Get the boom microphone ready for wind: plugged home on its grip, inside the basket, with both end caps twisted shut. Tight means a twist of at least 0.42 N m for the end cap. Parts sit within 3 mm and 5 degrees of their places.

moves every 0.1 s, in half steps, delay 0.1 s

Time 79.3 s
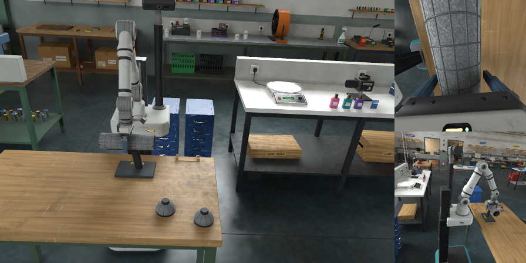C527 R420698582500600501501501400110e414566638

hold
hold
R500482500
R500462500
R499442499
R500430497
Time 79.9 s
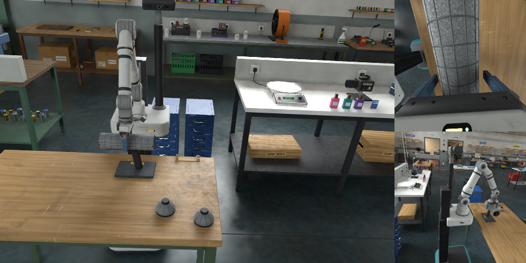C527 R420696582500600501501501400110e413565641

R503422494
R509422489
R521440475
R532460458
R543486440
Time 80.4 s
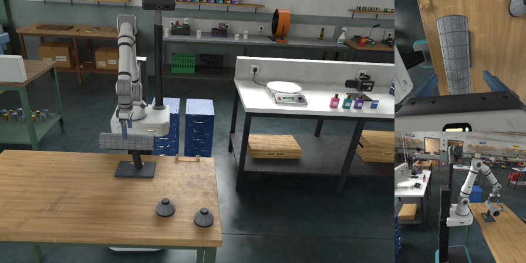C527 R422678580500600500501500400110e412562652

R550500431
R556508425
R559510422
R559514422
R559518422500500500493
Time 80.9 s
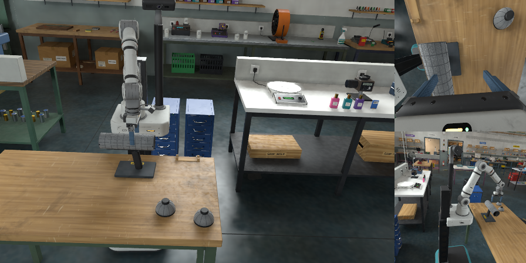C527 R433676564500600501501501400110e418567638

R557524424
R557530427
R556536428499500499493
R556538428
R553540428497500500493
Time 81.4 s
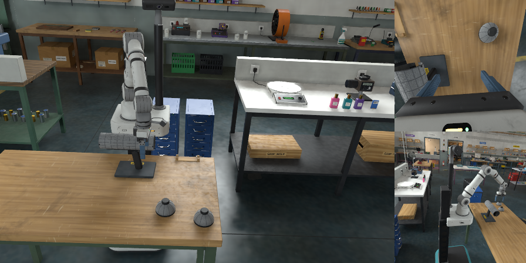C527 R448682544499600502501502400099e426578619

R553540431
R551540432499500499493
R551540432
R551540432500500500493
R551542435
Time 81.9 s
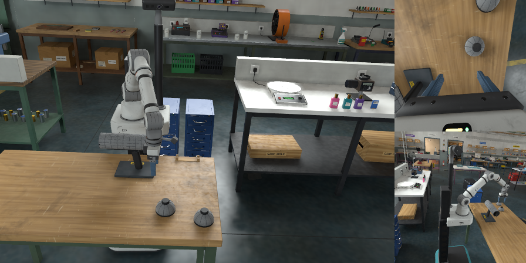C527 R462692526500600501501501400082e435595603

R548548441499500499493
R543552449
R529558464499500499493
R519560479
R507556490499500501495
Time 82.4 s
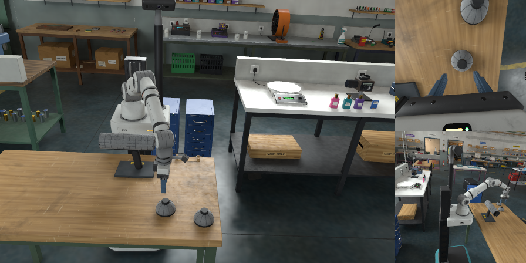C527 R474706510500600502501502400060e442616592

R501544499
R499526501
hold
hold
hold
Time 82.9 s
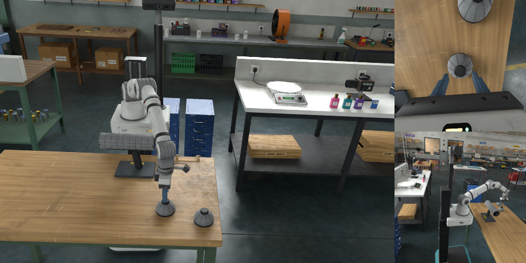C527 R475715509499600501501501400055e444623589

hold
R500504500500500500493
R501508499
R501514499
R501516501500500500494
R500520503
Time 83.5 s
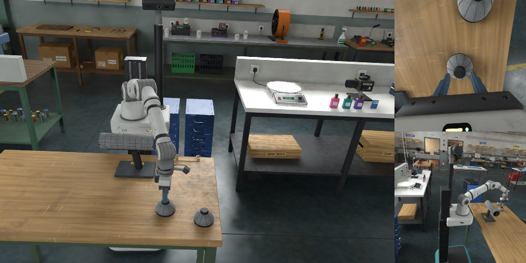C527 R475717509499600501501501400048e444624589

R500522503
R500522500
R500520500
R499516499
R497512500
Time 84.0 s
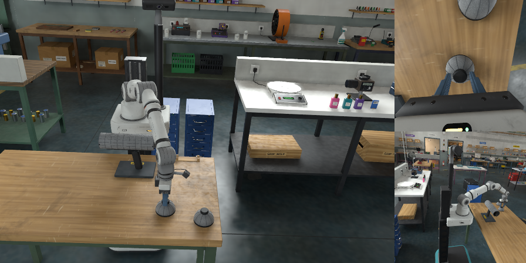C527 R475722509499600501501501400044e444626588

R497506500
hold
hold
hold
R501500501499500499460
R501500501499500499460
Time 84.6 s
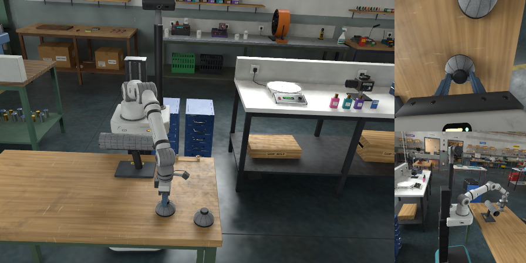C527 R475724509499600501501501400044e444627588

R500500500500500500460
R500500500500500500464
hold
hold
hold
hold
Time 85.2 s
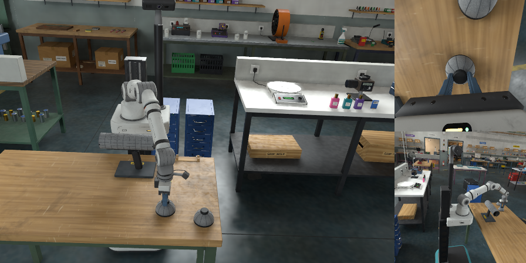C527 R475724509500600501501501400032e444627588

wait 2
R497486500
R494472503
R486458502500500497500
R477456505500500494500
R463458505500500492500
R452460507500500489500
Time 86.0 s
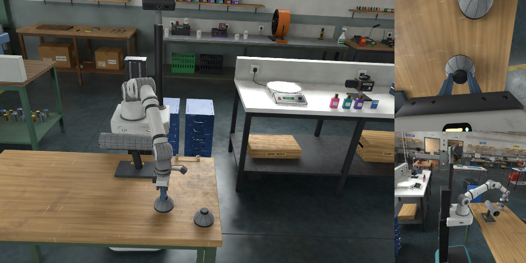C527 R473717510502600501501501400032e442621589

R440464510502500484500
R435470512502500482500
R427474513502500482500
R425476513501500480500
R425476516501500480500
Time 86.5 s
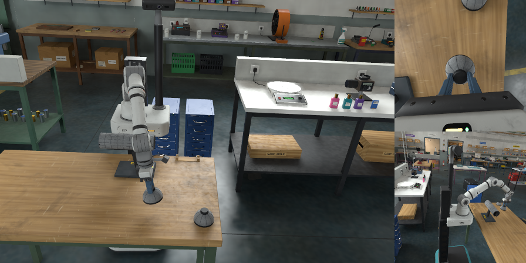C527 R457709512515599501501501400032e429608592

R427478516501500480500
R427476516501500480500
R426476515501500480500
R423476515501500480500
R426478515501500480500
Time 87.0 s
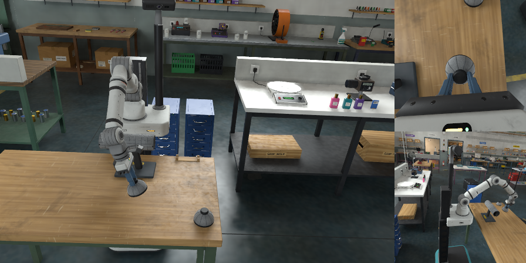C527 R438703516532595501501501400032e414600596

R426478515501500480500
R426476512501500480500
R426476515501500480500
R429480518501500480500
R431482521502500479500
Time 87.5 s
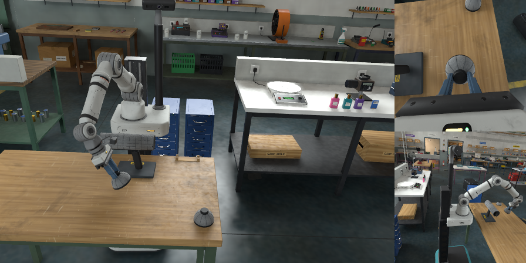C527 R419697520549587501501500400032e400597598

R434486521501500477500
R437492524501500475500
R440494529502500473500
R440494532502500473500
R442494532501500472500
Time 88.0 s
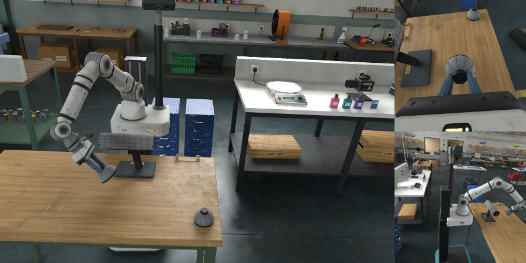C527 R403694526566575501501501400032e386599600

R444496534501500472500
R442496535501500472500
R441496539501500472500
R442496544501500472500
R441496545501498472500
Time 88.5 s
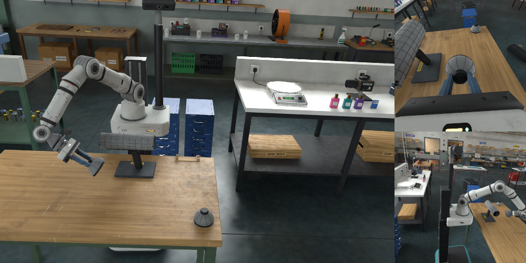C527 R388693535582557501501501400032e372604601

R438496542501498472500
R438496539501500472500
R442496541501500472500
R449498545499500473500
R456500550499500473500
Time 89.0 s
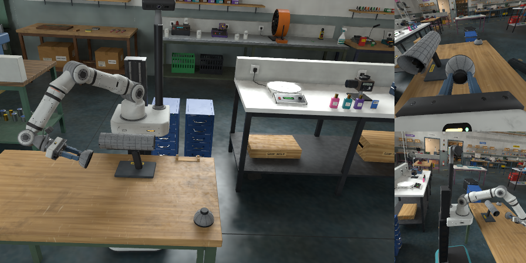C527 R373692545593537502501501400032e358612604

R464498556501500475500
R473498564501500477500
R482498572501500480500
R493498578501498480500
R503500576500498483500
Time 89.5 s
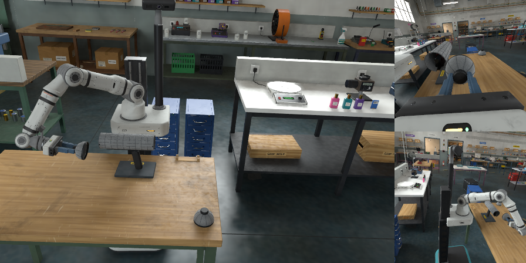C527 R364692561599514501501500400032e349617609

R511502575499498484500
R516502567499500487500
R520500556502500490500
R524500540
R526500528
